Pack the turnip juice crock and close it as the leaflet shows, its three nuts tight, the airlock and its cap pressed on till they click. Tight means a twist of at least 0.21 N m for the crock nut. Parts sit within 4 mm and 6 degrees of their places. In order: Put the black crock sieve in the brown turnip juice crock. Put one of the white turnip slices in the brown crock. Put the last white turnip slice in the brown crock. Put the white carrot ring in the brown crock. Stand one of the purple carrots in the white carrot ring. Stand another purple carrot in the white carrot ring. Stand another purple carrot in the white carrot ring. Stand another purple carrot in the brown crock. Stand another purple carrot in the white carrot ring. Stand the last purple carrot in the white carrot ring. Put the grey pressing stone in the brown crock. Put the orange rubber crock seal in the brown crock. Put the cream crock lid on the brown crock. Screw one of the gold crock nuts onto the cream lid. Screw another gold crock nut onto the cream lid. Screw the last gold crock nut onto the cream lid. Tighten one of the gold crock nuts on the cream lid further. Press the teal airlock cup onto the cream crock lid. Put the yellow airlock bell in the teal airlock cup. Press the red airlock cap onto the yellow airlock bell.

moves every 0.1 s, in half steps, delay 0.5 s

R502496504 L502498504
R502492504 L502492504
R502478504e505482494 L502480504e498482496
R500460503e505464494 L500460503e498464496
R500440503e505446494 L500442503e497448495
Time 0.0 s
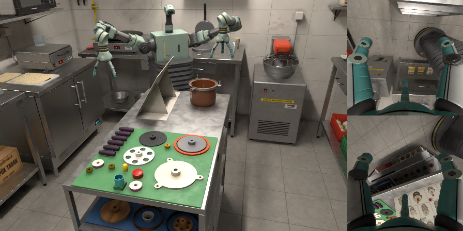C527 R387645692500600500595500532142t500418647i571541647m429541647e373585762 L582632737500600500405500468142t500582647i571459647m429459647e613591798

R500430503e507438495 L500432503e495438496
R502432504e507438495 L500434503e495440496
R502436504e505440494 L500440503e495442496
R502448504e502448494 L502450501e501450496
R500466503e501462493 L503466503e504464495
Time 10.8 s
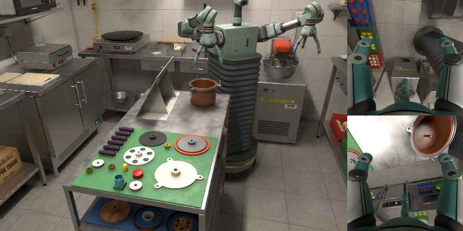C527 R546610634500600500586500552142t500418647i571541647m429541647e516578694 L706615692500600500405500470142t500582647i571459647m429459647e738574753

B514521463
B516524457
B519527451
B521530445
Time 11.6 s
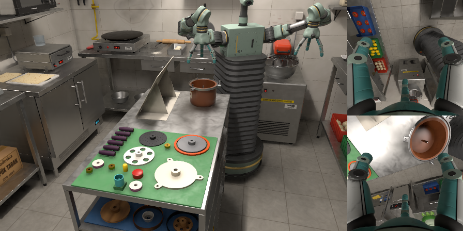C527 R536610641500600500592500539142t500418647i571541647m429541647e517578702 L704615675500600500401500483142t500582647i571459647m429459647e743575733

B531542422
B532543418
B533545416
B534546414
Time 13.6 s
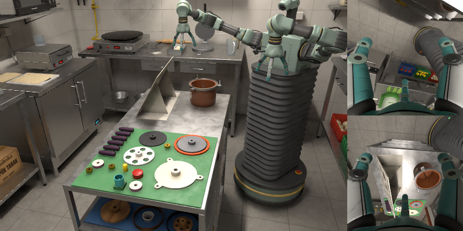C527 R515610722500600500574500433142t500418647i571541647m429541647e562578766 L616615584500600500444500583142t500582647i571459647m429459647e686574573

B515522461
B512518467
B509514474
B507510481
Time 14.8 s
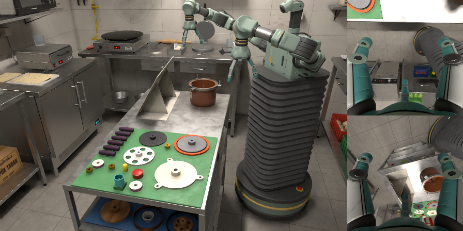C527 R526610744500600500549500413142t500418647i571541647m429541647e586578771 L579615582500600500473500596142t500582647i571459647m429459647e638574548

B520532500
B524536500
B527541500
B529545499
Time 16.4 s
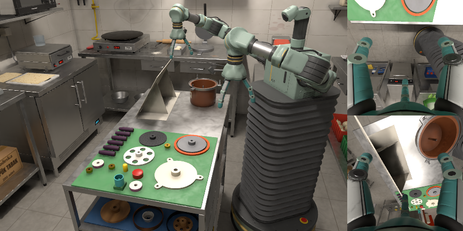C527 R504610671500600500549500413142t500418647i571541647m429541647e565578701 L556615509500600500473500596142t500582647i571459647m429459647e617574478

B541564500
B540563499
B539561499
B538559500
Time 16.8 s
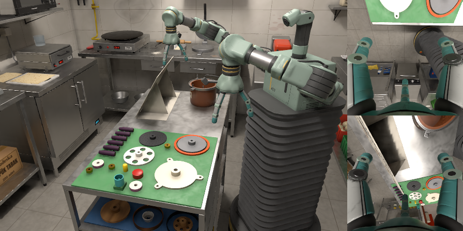C527 R494610641500600500549500413142t500418647i571541647m429541647e556578671 L547615478500600500473500596142t500582647i571459647m429459647e607574448

B537556500
B535553500
B532550500
B530547500
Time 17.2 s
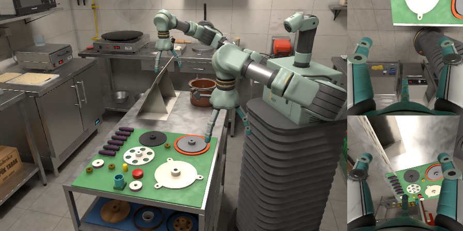C527 R485610611500600500549500413142t500418647i571541647m429541647e547578641 L538615448500600500473500596142t500582647i571459647m429459647e598574418

B528543499
B525538499
B522534500
B519530500
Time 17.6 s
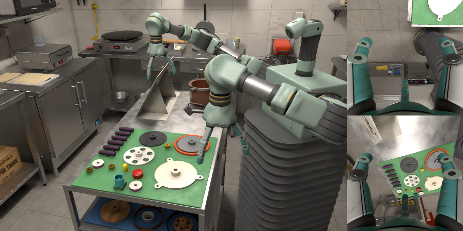C527 R477610584500600500549500413142t500418647i571541647m429541647e539578614 L529615422500600500473500596142t500582647i571459647m429459647e590574391

B516525500
B512520500
B509515500
B506510500
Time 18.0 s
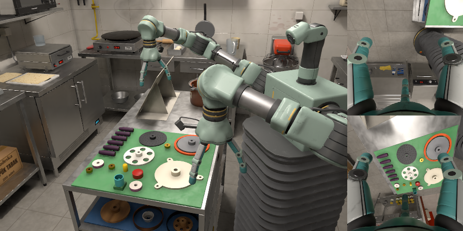C527 R471610565500600500549500413142t500418647i571541647m429541647e533578594 L523615402500600500473500596142t500582647i571459647m429459647e583574370

hold
hold
hold
hold
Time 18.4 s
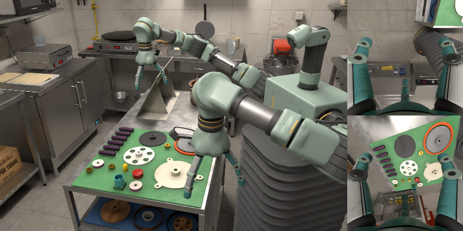C527 R468610554500600500549500413142t500418647i571541647m429541647e529578581 L520615391500600500473500596142t500582647i571459647m429459647e580574358

hold
hold
hold
hold
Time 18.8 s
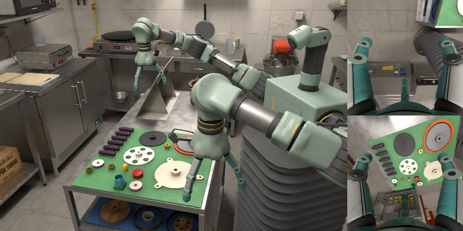C527 R468610552500600500549500413142t500418647i571541647m429541647e528578579 L520615389500600500473500596142t500582647i571459647m429459647e579574355

hold
hold
R504518501t500507500i494497500m506497500
R503544503t500512500i490494500m510494500e498522512
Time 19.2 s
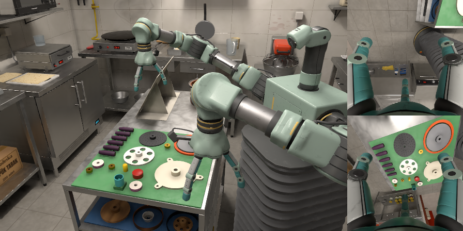C527 R467610552500600500549500413142t500418647i571541647m429541647e528578578 L519615390500600500473500596142t500582647i571459647m429459647e579574355

R503578503t500511500i490494500m510494500e497546523
R505600504t500509499i491495499m509495499
R506614505t500506500i491495500m509495500
R506622505500498500500t500505500i490495500m510495500
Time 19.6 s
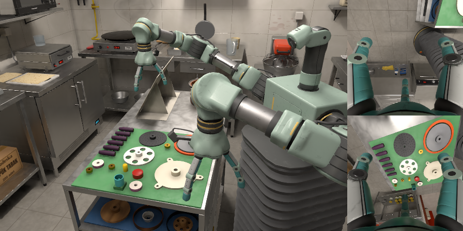C527 R468610553500600500549500413142t500418647i571541647m429541647e528578578 L520615390500600500473500596142t500582647i571459647m429459647e579574355

R508626506t500505500i490494500m510494500
R509628508t500507500i490494500m510494500
R509628508t500508500i490494500m510494500
R509624508t500508500i490494500m510494500
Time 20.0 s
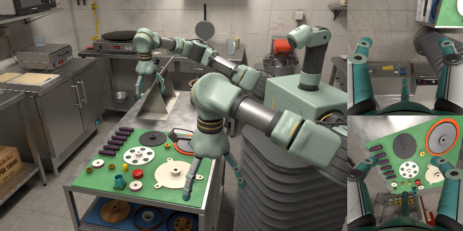C527 R468623553500600500549500413117t500433647i557533647m443533647e528584582 L519615389500600500473500596142t500582647i571459647m429459647e579574355

R511614506t500508500i490494500m510494500
R509600505t500509500i496497500m504497500
R509576502t500509500i495497500m505497500
R507552501t500511500
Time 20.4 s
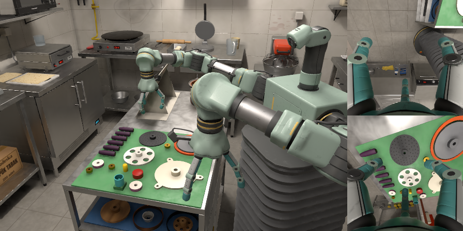C527 R468644554500600500550500413094t500440647i545526647m455526647e529596588 L519615390500600500473500596142t500582647i571459647m429459647e579574355

R506528499t500503500i494497499m505497499
Rt500512498i483490495m517490495
R503500500t500503499i497499499m503499499
Rt500511498i491495498m509495498
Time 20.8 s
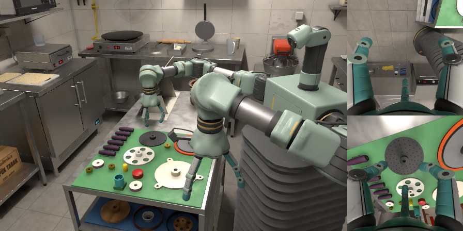C527 R469663556501600500550500413072t500451647i536521647m464521647e530607591 L519615390500600500473500596142t500582647i571459647m429459647e579574355

Rt500499501i509505502m492505502
hold
hold
R500518503
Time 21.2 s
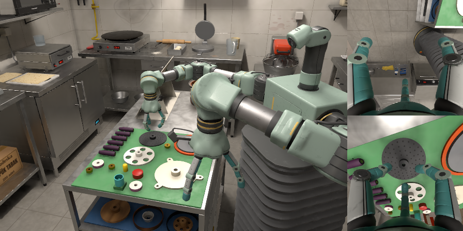C527 R470669556500600500550500413048t500462646i525514645m474514645e531610592 L519615390500600500473500596142t500582647i571459647m429459647e579574355

R499538504
R498558506
R499564504
R500558503
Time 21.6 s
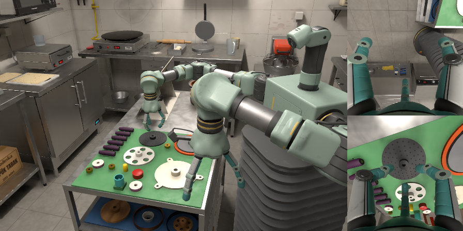C527 R470669556500600500550500413056t500463646i531518646m469518646e531610592 L519615390500600500473500596142t500582647i571459647m429459647e579574355

R502546501
R501526498
hold
hold
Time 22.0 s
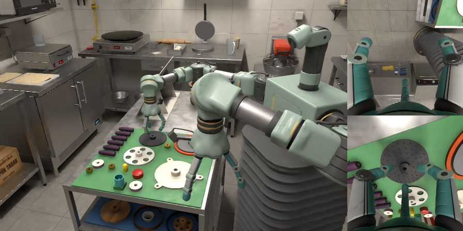C527 R469675557500600500550500413059t500463647i533519646m468519646e531613592 L520615390500600500473500596142t500582647i571459647m429459647e579574355

Rt500504500i497498500m503498500
Rt500512500i490494500m510494500
R504498498t500512500
Rt500512500i490494500m510494500
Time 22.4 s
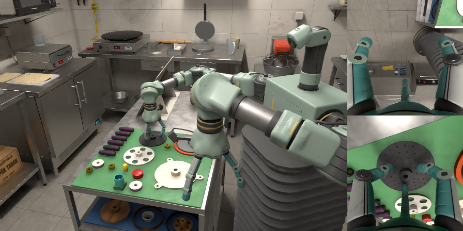C527 R469683557500600500550500413059t500463647i533519646m468519646e531617591 L519615390500600500473500596142t500582647i571459647m429459647e579574355

Rt500512500i490494500m510494500
Rt500505500i490495500m509495500
Rt500501500i496498500m499501500
Rt500506498i495498498m506496497
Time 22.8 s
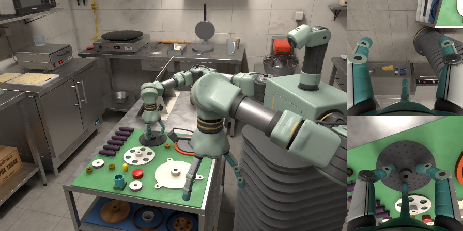C527 R469683557500600500550500413046t500470647i528516646m473516646e531617591 L519615390500600500473500596142t500582647i571459647m429459647e579574355

Rt500514494i486492492m516491491
Rt500517492i483490490m520488489
hold
Rt500514493
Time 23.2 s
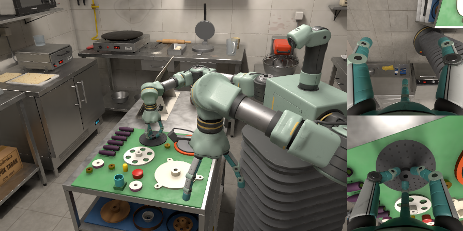C527 R469683557500600500550500413027t500479647i519510647m480511648e531617591 L519615390500600500473500596142t500582647i571459647m429459647e579574355

hold
hold
hold
hold
R501496498
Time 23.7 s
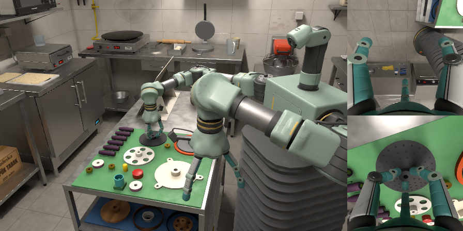C527 R469683557500600500550500413024t500482646i518509646m481512646e531617591 L519615390500600500473500596142t500582647i571459647m429459647e579574355

Ri483492491m519487490
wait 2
R503470500
R504442501
R511404509
R520382519
R536374538t500516493i480491489m521485488
R552380553t500518491i478490487m523484486
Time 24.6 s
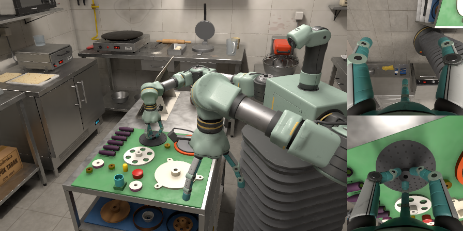C527 R469683557500600500550500413024t500482646i517510646m481511646e531617591 L519615390500600500473500596142t500582647i571459647m429459647e579574355

R567398570t500520490i476488485m526483484
R578416582500498500500m526483483
R586438591
R589454599
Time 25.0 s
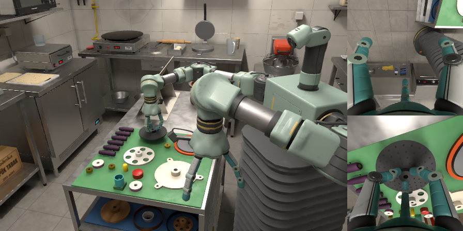C527 R470672558500600500550500413024t500482646i517510646m481511647e532612593 L519615390500600500473500596142t500582647i571459647m429459647e579574355

R591468601
R592478602
R592482602
R593482605
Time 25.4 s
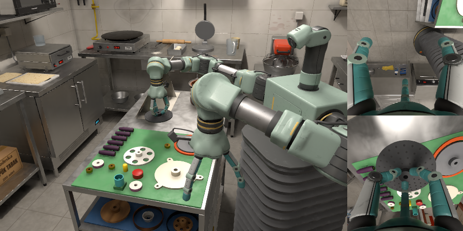C527 R479654568500600500550500413024t500482646i517510646m481511646e541605601 L520615390500600500473500596142t500582647i571459647m429459647e579574355

R591480606
R589480609
R587480615
R583482620e577500517 Le497500503
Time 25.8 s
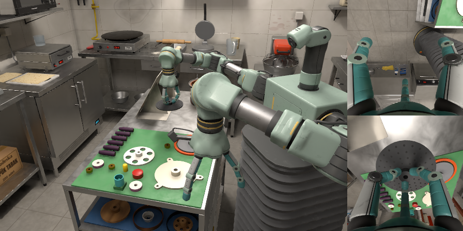C527 R493648585499600500550500414024t500482646i517510646m481511646e557606611 L520615390500600500473500596142t500582647i571459647m429459647e579574355

R580480620e574484511 Le497500503
R578480619e569468507
R573480619e561458504
R570482622e554450500
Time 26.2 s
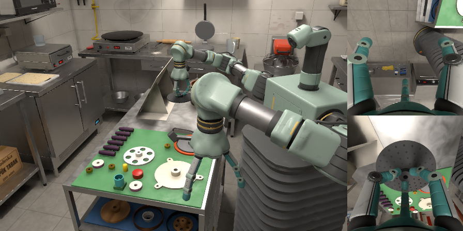C527 R507646603499600500550500414024t500482646i517510646m481511646e573611617 L520615390500600500473500596142t500582647i571459647m429459647e579574355

R568484626t499519490i477489486e544446497
R566484627e524450496
R565490626
R563500625
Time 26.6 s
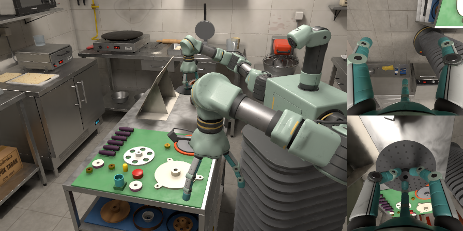C527 R520643623500600499550499414024t500482646i517510646m481511646e586610619 L519615390500600500473500596142t500582647i571459647m429459647e579574355

R561516615
R554530598
R536540566
R520540535
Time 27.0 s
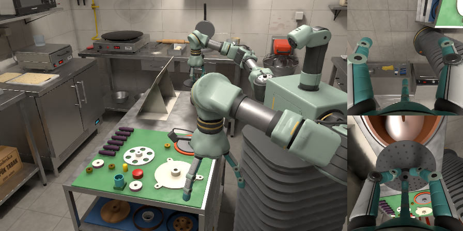C527 R531641644500600499550499414024t500482646i516510646m480511646e594602620 L520615390500600500473500596142t500582647i571459647m429459647e579574355

R507526511
R504512501
hold
hold
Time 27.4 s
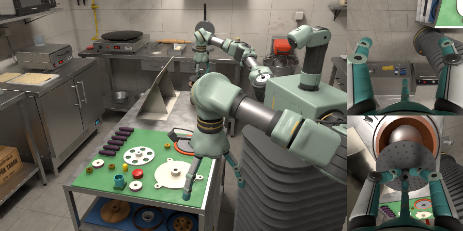C527 R540643664500600499550499414024t500482646i516510646m480511646e592599619 L519615390500600500473500596142t500582647i571459647m429459647e579574356

hold
hold
R509514502500500503500
R513534503499500507500t499519490i478490487m526484483
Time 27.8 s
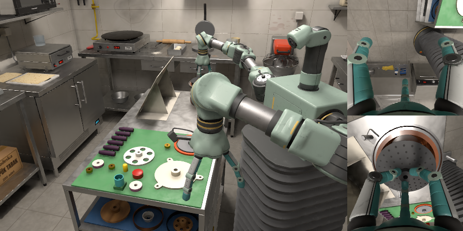C527 R542649669500600500550500414024t500482646i516510646m480511646e591601619 L519615390500600500473500596142t500582647i571459647m429459647e579574355

R515554504
R512564502
R506574502e506542502
R502580501t499519490
R500584500t499519490
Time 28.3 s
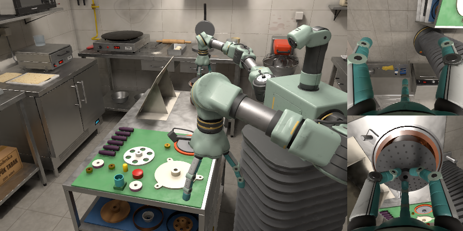C527 R542649669500600500550500414024t500482646i516510646m480511646e592601619 L519615390500600500473500596142t500582647i571459647m429459647e579574356

R500584500503500500500t499519490
R501580498505500497500t499518490
R500572497508500496500t499518490
R501554496t499518490
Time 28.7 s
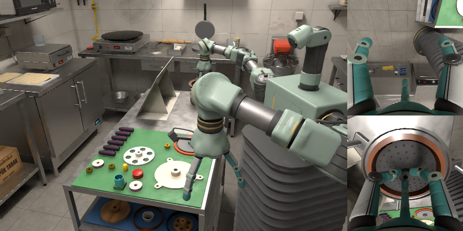C527 R544660670497600499550501414024t500482646i516510646m480511646e595607620 L520615390500600500473500596142t500582647i571459647m429459647e579574356

R503536497t499518491
R503518497t498518491m527483483
Rt498518491
Rt498518491i479489488
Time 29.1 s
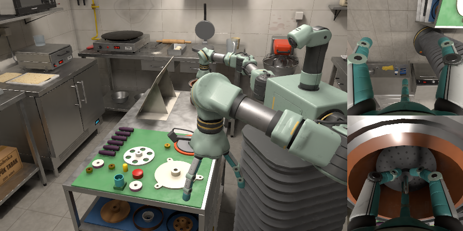C527 R543674670498600500550501414024t500483646i516510646m480511646e595613620 L520615390500600500473500596142t500582647i571459647m429459647e579574355

Rt498518491
Rt498518491m527484483
Rt498518490i479490488
Rt499510496i489495495m514491493
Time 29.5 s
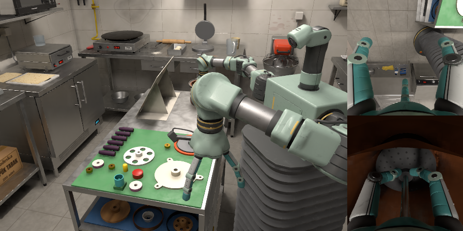C527 R543682669499600503550503414024t500483646i516510646m480511647e596616620 L519615390500600500473500596142t500582647i571459647m429459647e579574355

R503494497t500500501i499500500m500499500
Rt500498500i501501500m499500500
Rt500498499i502501500m498501500
Rt500497499i503502500m497501500
Rt500491500i507504500m494504500
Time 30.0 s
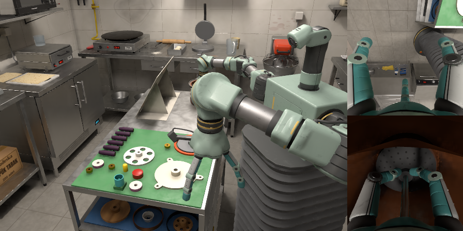C527 R543683669499600503550503414024t500483646i517510646m481511646e596616620 L519615390500600500473500596142t500582647i571459647m429459647e579574355

Rt500488500i509505500m492505499
R503496500m495503499
Rm498501500
hold
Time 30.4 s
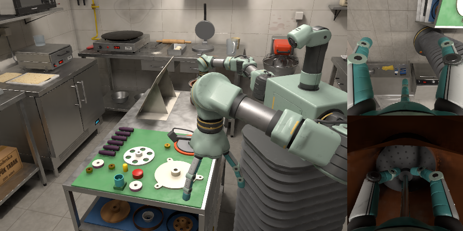C527 R543682669499600503550503414029t500480646i519511646m478513647e596616620 L519615390500600500473500596142t500582647i571459647m429459647e579574355

hold
R503494497
R503480497e501504498
R503456497
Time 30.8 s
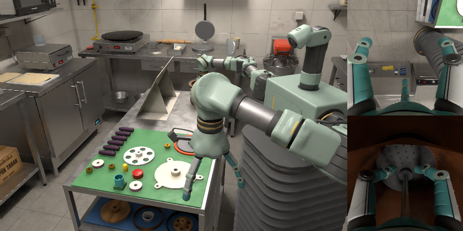C527 R543682669499600503550503414049t500468646i527516646m471517646e596616620 L519615390500600500473500596142t500582647i571459647m429459647e579574355

R503424497
R504396498
R505374497t500491500i508504500m492504500
R505362497t500487500i511506500m489506500
R495368481e488446498
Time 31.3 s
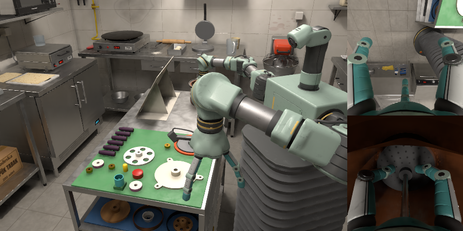C527 R543681669499600503550503414050t500467646i528516646m471517647e596616620 L519615390500600500473500596142t500582647i571459647m429459647e579574355

R478386454498498499500
R460418423
R449452398
R440478384500498500500
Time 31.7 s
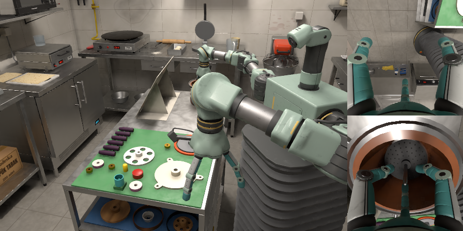C527 R544665669499600503550503414058t500462646i532518646m468518647e597610620 L520615390500600500473500596142t500582647i571459647m429459647e579574355

R438494377
R435498371e475520502
R435500371497498500500
R435498369
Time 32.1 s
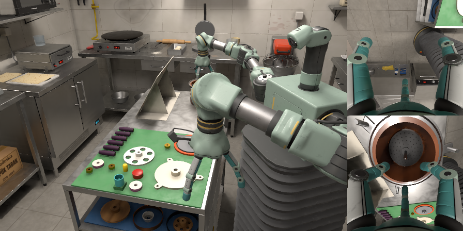C527 R540647661499600503551503414074t500454646i539522646m461522647e597602620 L520615390500600500473500596142t500582647i571459647m429459647e579574356

R436496370
R437496368500498500500
R440494368
R440496368498498499500
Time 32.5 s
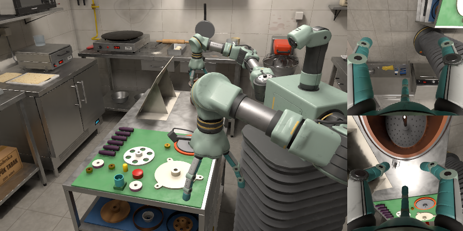C527 R529646641499600503552503414074t500454646i539522646m461522647e597602620 L520615390500600500473500596142t500582647i571459647m429459647e579574356

R439496370497498500500
R440498371
R440498371
R451498393500498500500
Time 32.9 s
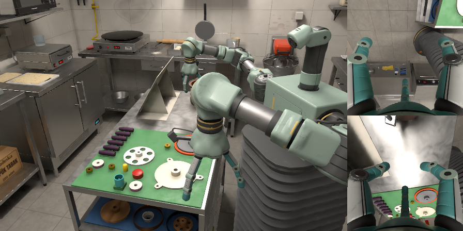C527 R519646620499600503553503415074t500454646i539522646m461522647e589605620 L519615390500600500473500596142t500582647i571459647m429459647e579574356

R471498432
hold
hold
hold
